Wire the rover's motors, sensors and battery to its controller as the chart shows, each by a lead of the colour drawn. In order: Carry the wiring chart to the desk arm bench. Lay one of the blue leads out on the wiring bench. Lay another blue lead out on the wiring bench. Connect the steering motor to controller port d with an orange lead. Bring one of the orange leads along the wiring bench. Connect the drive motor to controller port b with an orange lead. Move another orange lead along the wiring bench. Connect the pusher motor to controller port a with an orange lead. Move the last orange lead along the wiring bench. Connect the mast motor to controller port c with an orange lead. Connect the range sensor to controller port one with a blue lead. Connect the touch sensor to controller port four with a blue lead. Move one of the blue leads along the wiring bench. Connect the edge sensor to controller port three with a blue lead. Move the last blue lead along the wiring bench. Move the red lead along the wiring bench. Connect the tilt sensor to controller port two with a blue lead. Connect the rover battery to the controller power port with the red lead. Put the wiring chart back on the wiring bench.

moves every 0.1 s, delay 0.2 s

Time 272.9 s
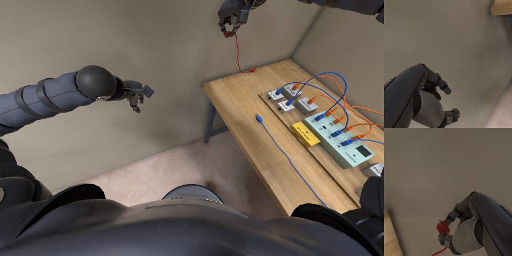C559 R537559394520590538420493559005t515533624i516560625m507545563r489543556l478542551e598514299 L452601337491600501492500400017t515475625i515431626m507456574r490460566l479461559e378564286

R510477453499488500500t501509497i501491497e532495472
R516487451499488500500t502511497i502489497e536503470
R520495450499487500500t502513496i502487496e538510468
R523501450499487500500t502514495i502486495l500501499e538516467
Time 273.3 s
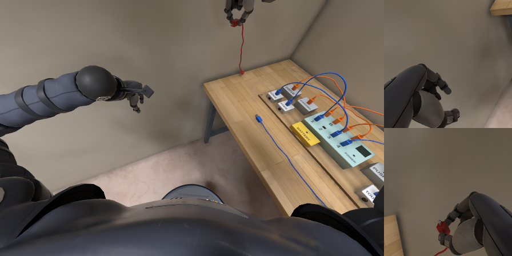C559 R539548378515590541413493548004t515533624i516560625m507545563r489543556l478541551e607511290 L452601337491600501492500400017t515475625i515431626m507456574r490460566l479461559e378564286

R524505450499487500500t502516494i502485494e536520466
R524509451499487500500t502516495e534523465
R523513452499487500500e531525464
R523516452499488500500e527527463
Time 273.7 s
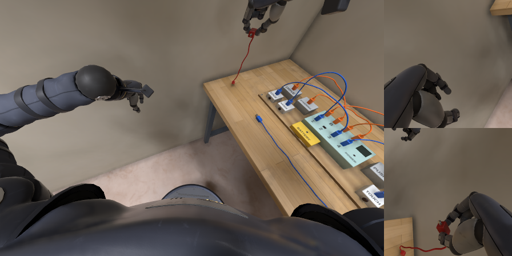C559 R548547356507590543405493531004t515533624i516559625m507545563r489543556l478542551e623517276 L452600337491600501492500400017t515475625i515431626m507456574r490460566l479461559e378564286

R524518453499488500500e524529461
R524520455499488500500
R524522456499489500500
R524525457498489500500
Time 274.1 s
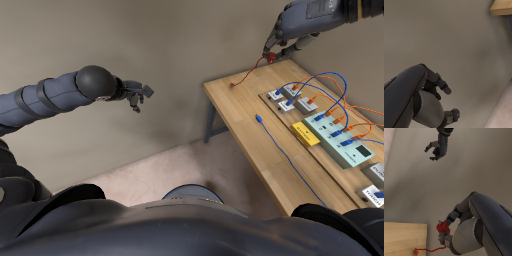C559 R557553335500590544401493513004t515533624i516559625m507545563r489543556l478542551e636528259 L452600337491600501492500400017t515475625i515431626m507456574r490460566l479461559e378564286

R524527457498490500500
R524529458499490500500
R524529459499490500500
R524531461499491500500
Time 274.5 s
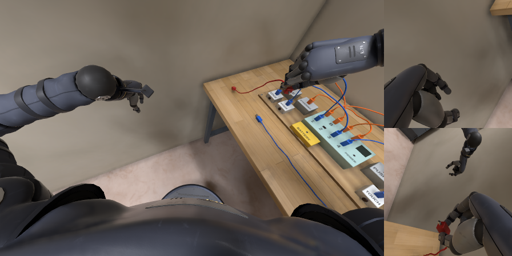C559 R567563316493590543400493497004t515533624i516559625m507545563r489543556l478542551e642542240 L452600337491600501492500400017t515475625i515431626m507456574r490460566l479461559e378564286

R524532461499491500500e492531454
R523533462499492500500
R521534463499492500500
R520536463499493499500
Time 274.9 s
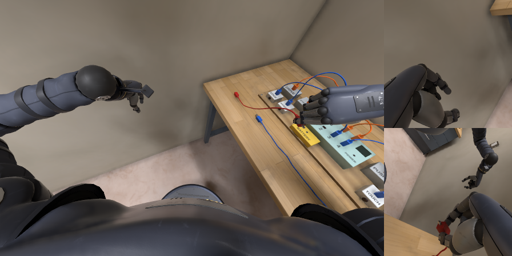C559 R579578297486590541402493481004t515533624i516559625m507545563r489543556l478542551e639560214 L452600337491600501492500400017t515475625i515431626m507456574r490460566l479461559e378564286

R519537463499494499500
R517538464499494500500e476518460
R515540466499495500500e475515464
R513541467499496499500e474511466
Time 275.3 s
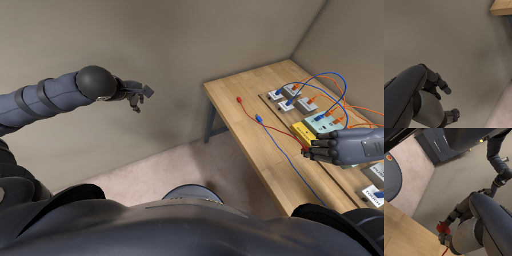C559 R586591283482590540404493473004t515533624i516559625m507545563r489543556l478542551e632566199 L452601337491600501492500400017t515475625i515431626m507456574r490460566l479461559e378564286

R511542467499496499500e474508468
R509542468499497500500e476502472
R506541470499497500500e484487477
R503537474e493473483
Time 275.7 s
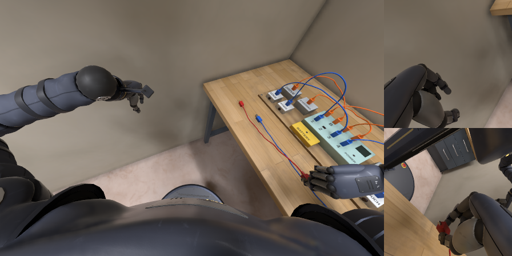C559 R592609268480590538406493466004t515533624i516559625m507545563r489543556l478542551e620572184 L452601337491600501492500400017t515475625i515431626m507456574r490460566l479461559e378564286

R501532479500499499500e499471491
R501526485500499499500e502478496
R501520489e505483502
R501511494e504489502
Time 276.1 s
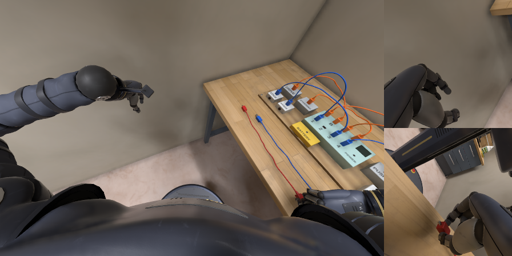C559 R593626256478590537407493463004t515533624i516559625m507545563r489543556l478542551e616564176 L452600337491600501492500400017t515475625i515431626m507456574r490460566l479461559e378564287

Rt503514495i502488496e501497501
Rt503512496i501490497
Rt504514495i502488496
Rt503511497i502490497
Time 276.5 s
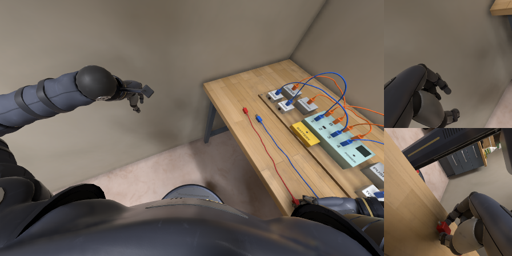C559 R594631253479590537407493463004t514533624i516559625m507545563r489543556l478542551e617559177 L452601337491600501492500400017t515475625i515431626m507456574r490460566l479461559e378564286

Rt501504499i501496499
Rt500499500i500501500
Rt500498500i499502500
Rt500497500i499503500
Rt501496500i500503500
hold
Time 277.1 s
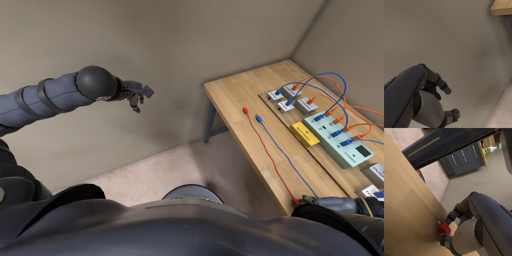C559 R594631253479590537407493463007t514532624i515562625m507545563r489543556l478542551e617559177 L452601337491600501492500400017t515475625i515431626m507456574r490460566l479461559e378564286

Rt501496500
hold
hold
hold
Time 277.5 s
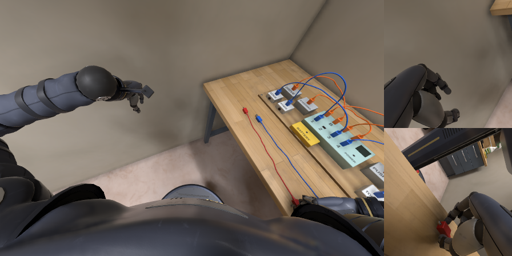C559 R594631253479590537407493463011t514529623i516564625m507545563r489543556l478542551e617559177 L452601337491600501492500400017t515475625i515431626m507456574r490460566l479461559e378564286

hold
R500496501t501495501i500504500m500499505r500498503l500498503 L500500516500500499500
R500490503499502501500t501494501m500498507r500499503l500499503 L500501529500500498500
R497480513497509502500t500497501i499504500m500499507r500498506l501498505 L500502517500500497500
R494472525495517502500m500500506r500499504l501499503 L499502497500500496500
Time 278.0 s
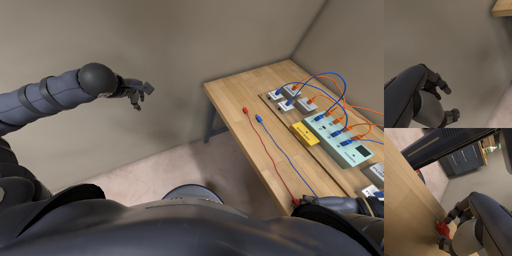C559 R594630254479590537407493463015t515525624i516566625m507544566r490542558l478541552e617559177 L452601341492600501492500400017t515475625i515431626m507456574r490460566l479461559e378565287

R493472536494524503500t500501500m500500502l501498503 L497502490500500496500
R494476545493529505500m500500502r500500502l501499503e514503516 L497502494500500496500
R495480552492530505500t500501500m499501502e520503523 L499502498500500496500
R497484554492530505500r500500502 L499501500500500497500
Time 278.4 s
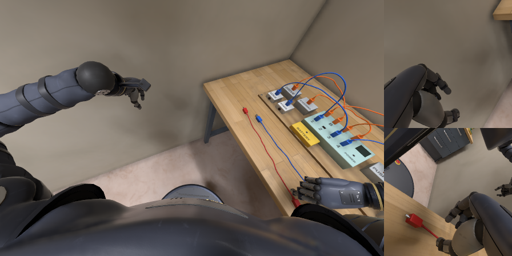C559 R592619266485593535401488492018t515524624i515569625m507543572r490541562l479539557e619558179 L452602342498600500492500400017t515475625i515431626m507456574r490460566l479461559e377565286

R498486554492531505500r500500502l500500501 L499501500499500498500
R498487553493531505500m500500501l500500501 L499501500499500498500
R496489551493530504500 L499501500500500498500
R495490548493529504500e519491541 L499501500500500498500
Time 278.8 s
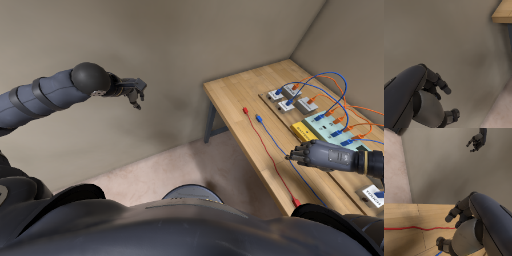C559 R591612289493596527409482538018t515524625i515570625m506544574r490541565l479539559e629556191 L452602341502600500492500400017t515475625i515431626m507456574r490460566l479461559e375564283

R494491545494528504500 L500501500500500498500
R494492543494527504500 L500501501500500498500
R493493541494526504500 L499501502
R491493541494526503500 L499501502500500499500
